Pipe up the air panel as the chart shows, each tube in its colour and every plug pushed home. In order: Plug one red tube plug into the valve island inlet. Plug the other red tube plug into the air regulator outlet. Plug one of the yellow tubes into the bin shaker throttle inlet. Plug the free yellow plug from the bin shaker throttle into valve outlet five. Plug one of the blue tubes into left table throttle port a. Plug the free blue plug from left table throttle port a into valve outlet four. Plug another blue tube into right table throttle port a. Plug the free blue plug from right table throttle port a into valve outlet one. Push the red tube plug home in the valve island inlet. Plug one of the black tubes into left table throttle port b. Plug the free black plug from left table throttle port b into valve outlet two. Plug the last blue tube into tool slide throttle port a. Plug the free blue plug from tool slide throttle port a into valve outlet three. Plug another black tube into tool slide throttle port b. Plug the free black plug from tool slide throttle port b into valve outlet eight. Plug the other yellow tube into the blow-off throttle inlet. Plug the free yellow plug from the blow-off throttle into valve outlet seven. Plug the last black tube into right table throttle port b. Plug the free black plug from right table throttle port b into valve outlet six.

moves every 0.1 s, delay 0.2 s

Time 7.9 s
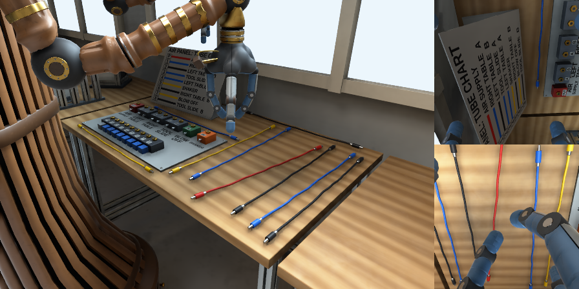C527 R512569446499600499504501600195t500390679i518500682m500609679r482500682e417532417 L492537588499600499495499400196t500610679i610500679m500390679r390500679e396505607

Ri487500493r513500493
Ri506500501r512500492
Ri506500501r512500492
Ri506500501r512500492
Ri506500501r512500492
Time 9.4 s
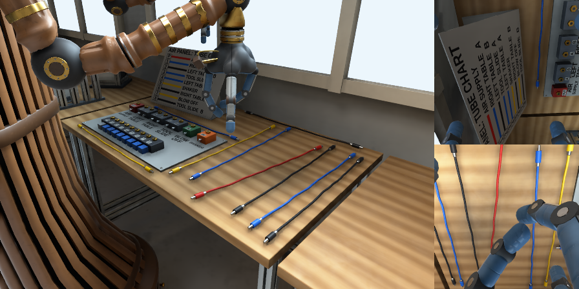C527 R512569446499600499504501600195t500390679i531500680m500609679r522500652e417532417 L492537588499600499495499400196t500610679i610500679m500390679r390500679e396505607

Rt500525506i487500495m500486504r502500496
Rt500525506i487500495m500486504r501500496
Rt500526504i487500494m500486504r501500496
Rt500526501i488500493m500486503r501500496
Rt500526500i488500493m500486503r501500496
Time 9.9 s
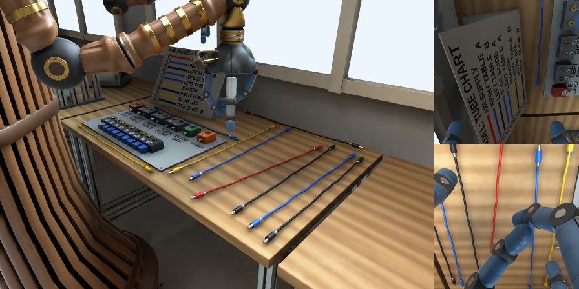C527 R512569446499600499504501600164t500414685i522500675m500597682r524500646e417532417 L492537588499600499495499400196t500610679i610500679m500390679r390500679e396505607

Rt500525498i488500493m500485502r501500496
Rt500525496i489500493m500485502r502500495
Rt500522495i489500493m500485501r502500494
Rt500515495i489500493m500485500r503500494
Rt500508497m500486500r503500493
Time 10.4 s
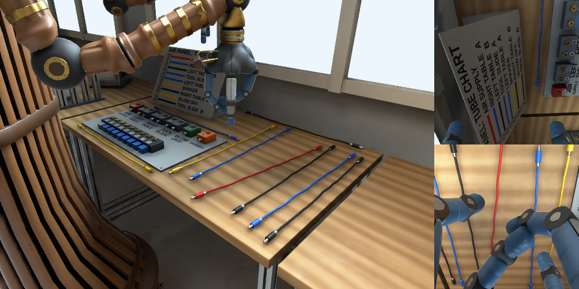C527 R512569446499600499504501600103t500454683i512500670m500576686r524500642e417532417 L492537588499600499495499400196t500610679i610500679m500390679r390500679e396505607

Ri490500494m500486499r503500493
Rm500486499r503500493
Ri490500494m500486498r502500493
Ri491500494m500486497r502500494
Ri491500494m500487497r502500494
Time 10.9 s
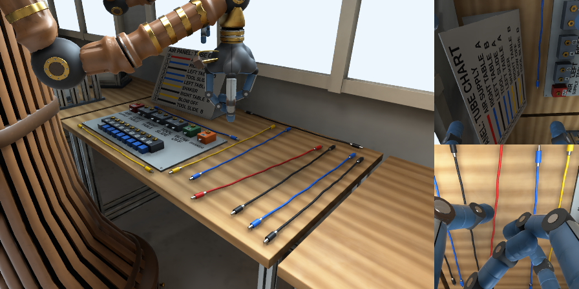C527 R512569446499600499504501600070t500465679i507500666m500555685r526500633e417532417 L492537588499600499495499400196t500610679i610500679m500390679r390500679e396505607

Ri491500494m500490497r501500494
Ri492500495m500492497r501500494
Ri492500495m500494497r500500495
Ri492500495m500495497r500500495
Ri492500494r500500495
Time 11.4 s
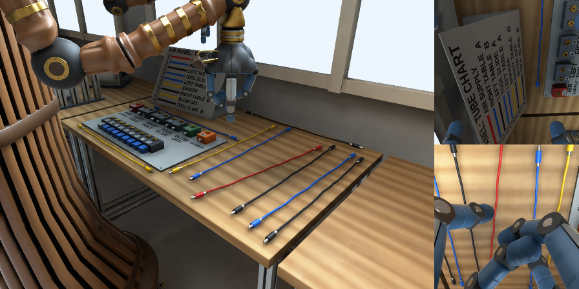C527 R512569446499600499504501600053t500465679i498500661m500539681r527500623e417532417 L492537588499600499495499400196t500610679i610500679m500390679r390500679e396505607

Ri492500494r500500495
Ri492500494r500500495
Ri493500494r499500496 L495499497499499499500e495499501
Ri493500494 L488499493496498497500e482497503
R498499499i495500496 L479499489493497494500e467496504
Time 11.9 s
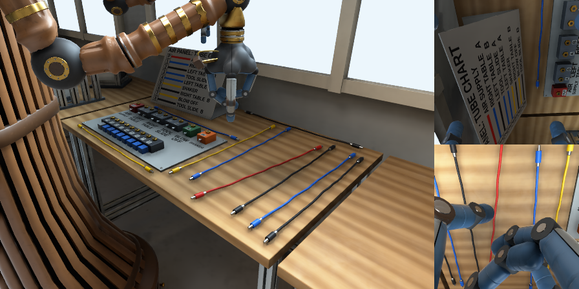C527 R512569446499600499504501600050t500465679i489500654m500535679r526500616e417532417 L492537588499600499495499400196t500610679i610500679m500390679r390500679e396505607

L472498487490496492500e454495503
Rt500502498 L469498487487496491500e446493501
Rt500504497 L468499486486496491500e442489499
Rt500504497 L469500486487495492500e441487495
Rt500503498 L469501486487495492500e444495484
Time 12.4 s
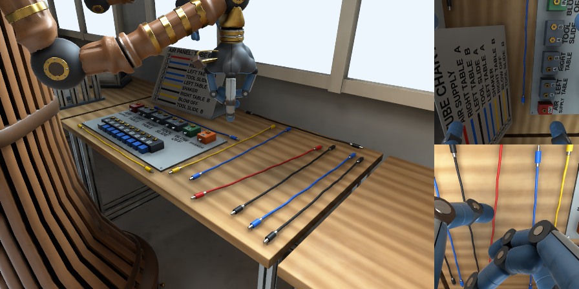C527 R512569446499600499504501600049t500467678i485500652m500535679r525500614e417532417 L480537582513598483500483401196t500610679i610500679m500390679r390500679e376502608

L470502487488496492500
L471501487488496492500
L471500486488496493500
L470502486488496493500
L471502486488496492500e457500457
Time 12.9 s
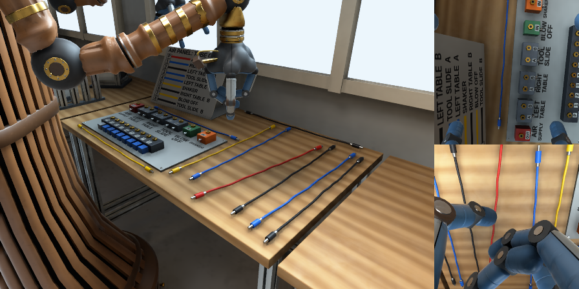C527 R512569446499600499504501600045t500470675i485500652m500535679r525500614e418532417 L464538574529589464504461408196t500610679i610500679m500390679r390500679e345502596

L471503487488496492500
L470504486488496493500
L470505485488495493500
L470504484488495492500
L470505485488496491500
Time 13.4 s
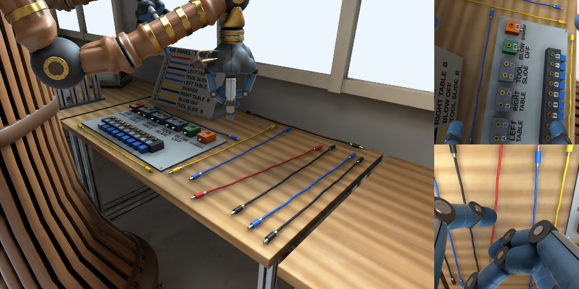C527 R512569446499600499504501600045t500470675i485500652m500535679r525500614e418532417 L449539567545574450504442419196t500610679i610500679m500390679r390500679e321502572

L469508486487496491500
L469511486487496492500
L470513485487495492500
L470514484487495492500
L469515483487496492500
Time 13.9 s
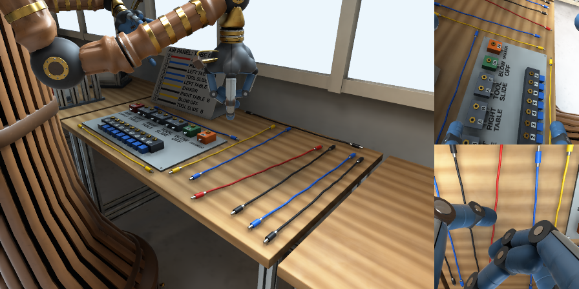C527 R512569446499600499504501600045t500470675i485500652m500535679r525500614e418532417 L434543559561552440500424435196t500610679i610500679m500390679r390500679e306498545

L469517483488496491500e504505455
L469519484488496491500
L470521483487496492500e501499477
L469523482487497492500e494492493
L469524484488496492500e494492500
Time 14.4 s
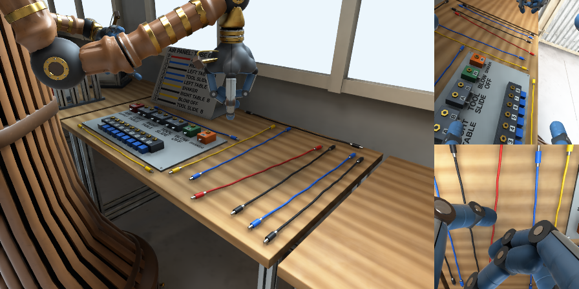C527 R512569446499600499504501600045t500470675i485500652m500535679r525500614e418532417 L418551551574526437492412454196t500610679i610500679m500390679r390500679e304497520

L469524485488496492500e497496503
L474520487490497493500e500500504
L481515490492498495500
L489509493496499497500
L495503496499500499500
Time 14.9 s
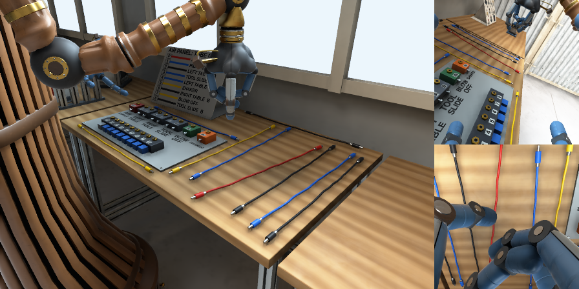C527 R512569446499600499504501600045t500470675i485500652m500535679r525500614e418532417 L403563543580501440481406473196t500610679i610500679m500390679r390500679e302494518

hold
hold
hold
hold
hold
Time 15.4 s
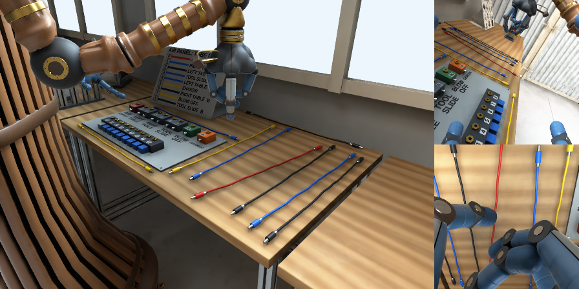C527 R512569446499600499504501600045t500470675i485500652m500535679r525500614e418532417 L401564542581498441479405475196t500610679i610500679m500390679r390500679e303495518

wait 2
R499500498
R499500495500501500500 B500500503
R498499491500502500500 B500500508
R497499487500502500500 B500500513
R496500483500503500500 B500500516
R496500481500504500500 B500500518
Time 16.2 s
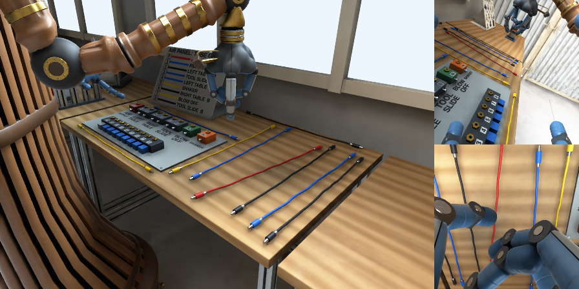C527 R512569446499600499505501600045t500470675i485500652m500535679r525500614e418532417 L400564542581498442480405475196t500610679i610500679m500390679r390500679e302495517

R496499481500504500500 B500500518
R497499482500503500500 B500500517
R497500485500503500500 B500500515
R498500490 B500500511
R499500495
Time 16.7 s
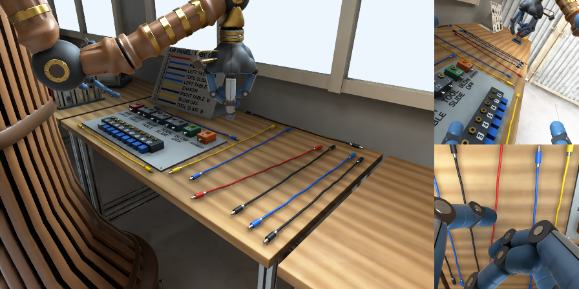C527 R512569445499600500504501600045t500470675i485500652m500535679r525500614e418533418 L395564544585498448481405473196t500610679i610500679m500390679r390500679e299495513

hold
hold
hold
B500500504
B500500513
B500500525
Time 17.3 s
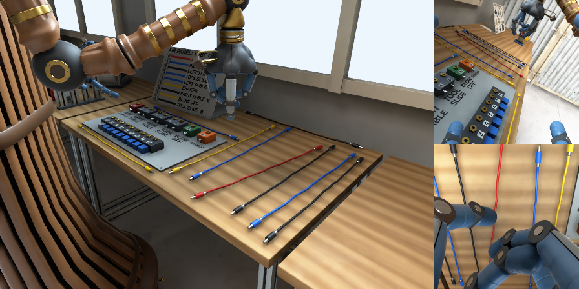C527 R512569446499600499504501600045t500470675i485500652m500535679r525500614e418533418 L394564545586498449482405473196t500610679i610500679m500390679r390500679e298495511

B500500537
B500500548
B500500557
B500500564
B500500570
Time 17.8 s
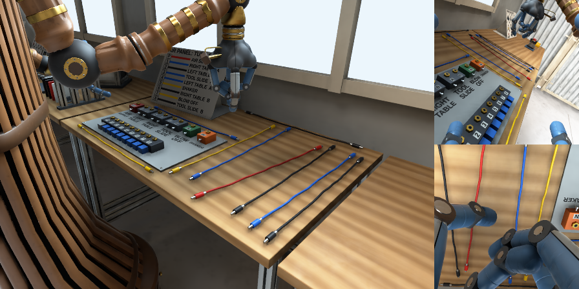C527 R514569465499600499491500600045t500470675i485500652m500535679r525500614e423533424 L384564548592498460485405471196t500610679i610500679m500390679r390500679e294495504

B500500575
B500500577
B500500577
B500500575
B500500571
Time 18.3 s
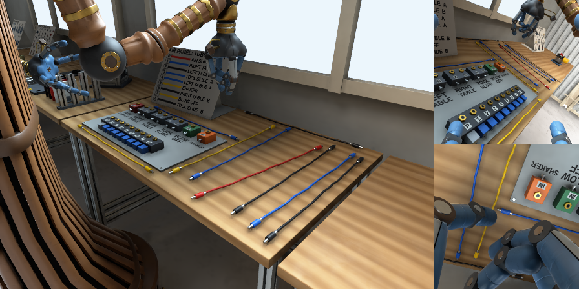C527 R509569505500600499464501593045t500470675i485500652m500535679r525500614e433533440 L362564549599498487494405468196t500610679i610500679m500390679r390500679e287495483

B500500565
B500500558
B500500549
B500500539
B500500527
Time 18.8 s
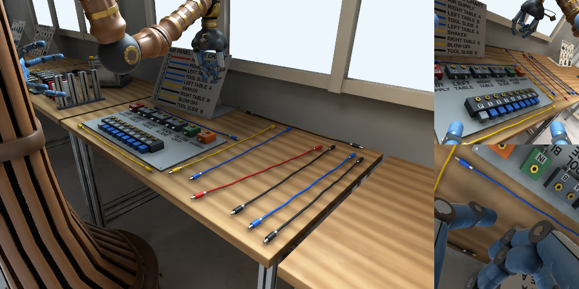C527 R496569539500600499442501582045t500470675i485500652m500535679r525500614e438533458 L342564545599498512502405468196t500610679i610500679m500390679r390500679e286495462

B500500515
hold
hold
hold
hold
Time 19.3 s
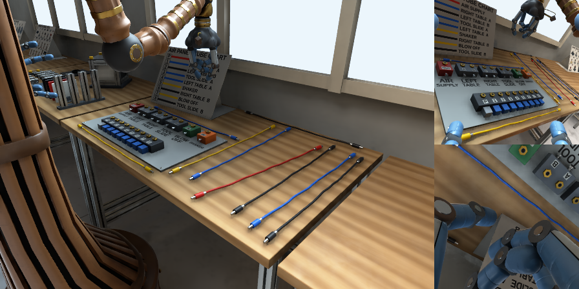C527 R491569548500600499437501577045t500470675i485500652m500535679r525500614e439533465 L337564543598498519504405468196t500610679i610500679m500390679r390500679e287495455

Rt500510500i500500502m500494501r501500502
hold
Rt500509498
Rm500493499
Rt500499499
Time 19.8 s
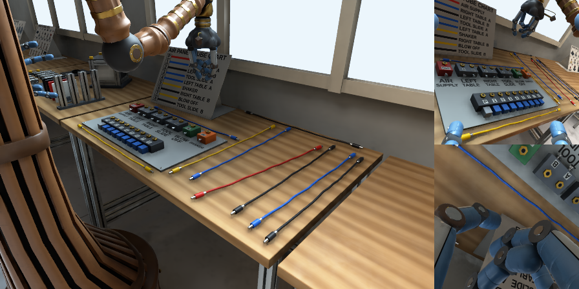C527 R491569548500600499437501578032t500479675i487500654m500531680r525500615e439533464 L337564544598498518504405468196t500610679i610500679m500390679r390500679e287495455

Rt500499499
Rt500500499
Rt500501498
Rt500502498
hold
Rt500502498
Rt500502498
Rt500502498
